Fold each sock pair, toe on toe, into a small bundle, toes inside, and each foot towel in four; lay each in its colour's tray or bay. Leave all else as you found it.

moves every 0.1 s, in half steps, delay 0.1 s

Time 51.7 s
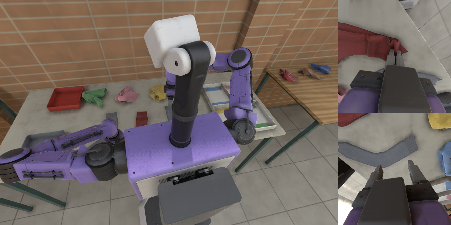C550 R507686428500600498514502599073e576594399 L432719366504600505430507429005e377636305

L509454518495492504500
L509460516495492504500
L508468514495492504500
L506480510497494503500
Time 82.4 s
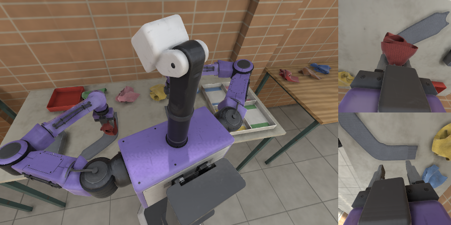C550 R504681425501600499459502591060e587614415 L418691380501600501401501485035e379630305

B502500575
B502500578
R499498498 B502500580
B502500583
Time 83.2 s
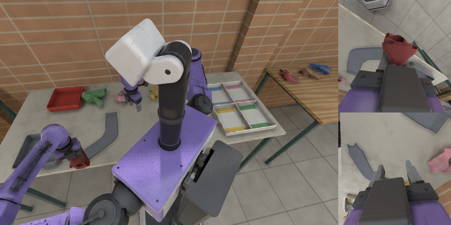C550 R449681409502600499422502563060e528614438 L393691329501600501419501442033e393630245

B502500584
R500500500 B502500582
L502500499 B502500580
B502500577
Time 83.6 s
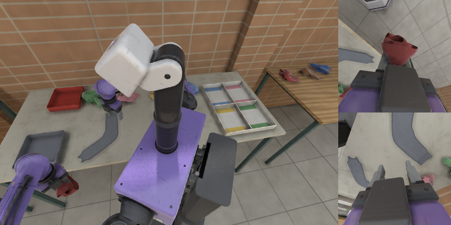C550 R425681390502600500409502542060e494614438 L390691300500600501436501423029e411630218

B502500572
B502500567
L501500502500500500503 B502500563
B501500558
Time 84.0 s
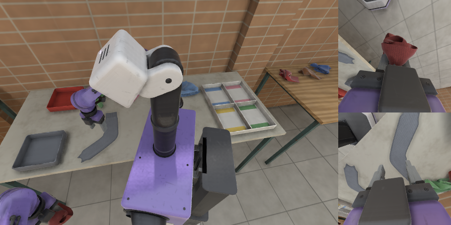C550 R408681370502600500402502521060e465614431 L394691274500600501454501411029e432630198

L499500503500500500495 B501500551
R503500501 B501500544
B501500538
B501500531
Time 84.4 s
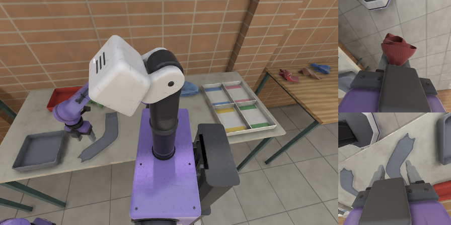C550 R399681351502600501400502504060e443614421 L401691255500600501469501405029e452630186

B501500524
R501498502 B501500516
R502498504 L499498503500500500503 B500500509
hold
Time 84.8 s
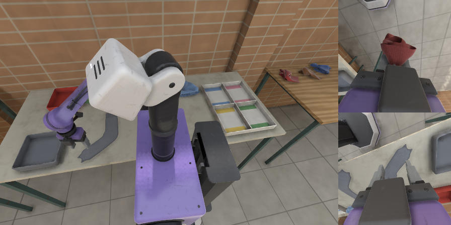C550 R396681345502600501400502498060e437614418 L404691248500600501475501403029e458630183

L501498502500500500496 B501500500
B503500499
B504500499
R497502499 B505500499
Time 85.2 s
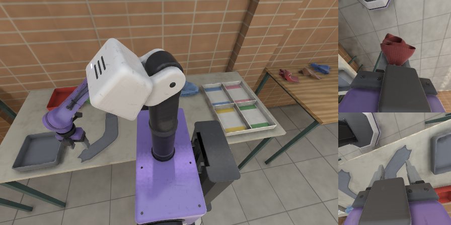C550 R396681345502600500400502498060e436614417 L404690248500600501476501403029e458630183

B506500500
B507500500
B508500500
B509500500
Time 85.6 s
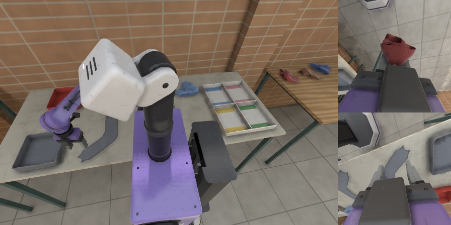C550 R392681344502600500400502498060e433614417 L401690247500600501476501403029e454630183

B510500500
B510500500
B511500500
B511500500
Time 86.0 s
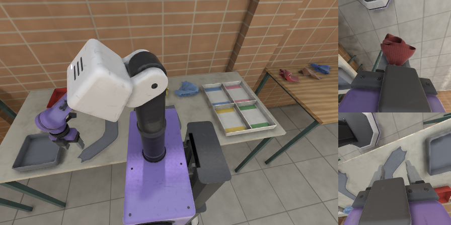C550 R388681344502600501400502498060e429614417 L396691247500600501476501403029e450630182

B511500500
B510500500
B510500500
B510500500
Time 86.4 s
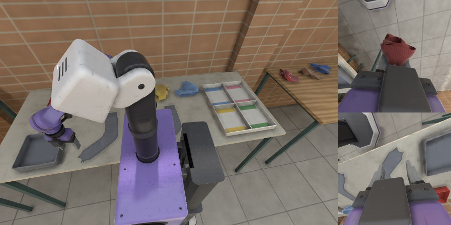C550 R384681343502600501400502498060e424614416 L392691246500600501476501403029e446630182

B509500500
B508500500
B508500500
B507500500
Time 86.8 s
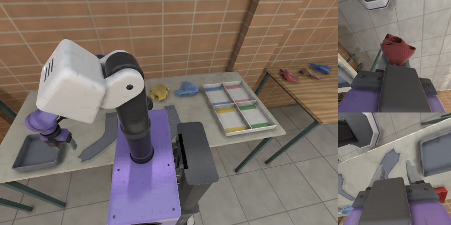C550 R380681343502600501400502498060e421614416 L388691246500600501476501403029e443630181

B505500500
B504500500
hold
B502500500
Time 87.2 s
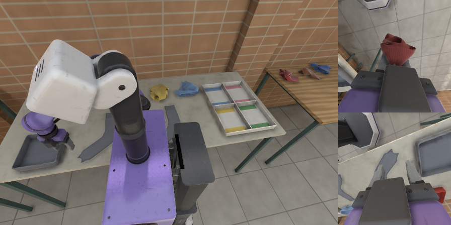C550 R378681343502600501400502498060e419614416 L386691246500600501476501403029e440630181

hold
B501500500
B502500500
B504500500
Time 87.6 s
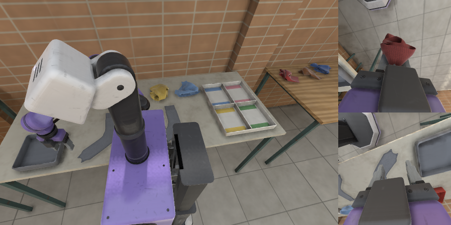C550 R377681343502600501400502498060e418614416 L385691246500600501476501403029e440630181

B505500500
B506500500
B508500500
B509500500
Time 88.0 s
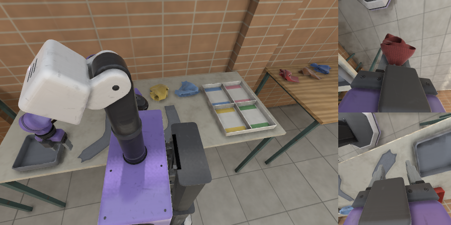C550 R375681342502600501400502498060e416614415 L383691246500600501476501403029e438630181

B509500500
B509500500
B510500500
B511500500
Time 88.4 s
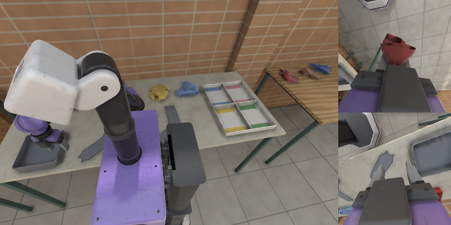C550 R371681342502600501400502498060e411614415 L379691245500600501476501403029e433630180

B511500500
B511500500
B510500500
B509500500
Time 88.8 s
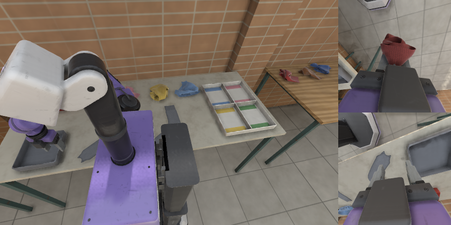C550 R367681342502600501400502498060e408614414 L375691245500600501476501403029e429630180

B509500500
B509500500
B507500500
B506500500
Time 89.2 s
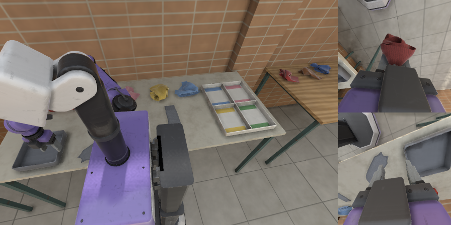C550 R362681341502600501400502498060e403614414 L371691244500600501476501403029e425630180

B505500500
B504500500
hold
hold
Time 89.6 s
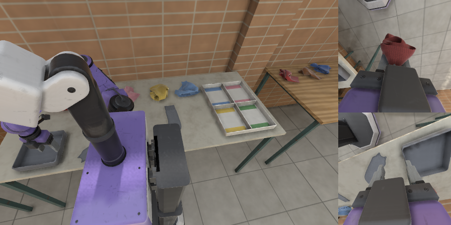C550 R361681341502600501400502498060e402614414 L369691244500600501476501403029e423630179

B500500499
B501500496
B501500493
B501500491
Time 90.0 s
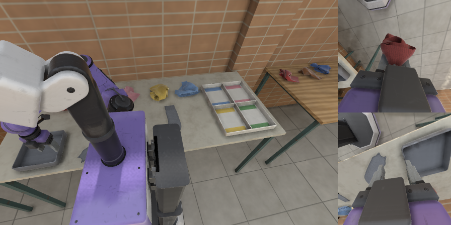C550 R361681341502600501400502498060e402614414 L369690244500600501475501403029e422630180

B501500489
B502500487
B502500486
B502500485
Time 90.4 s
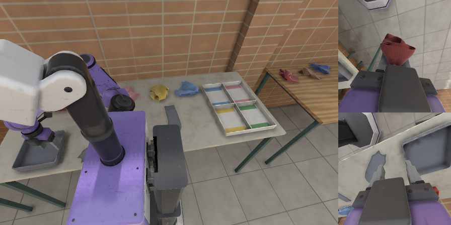C550 R361681345502600500400502501060e405614416 L366690248500600501472501404029e418630181

B502500483
B502500483
B502500483
B502500483
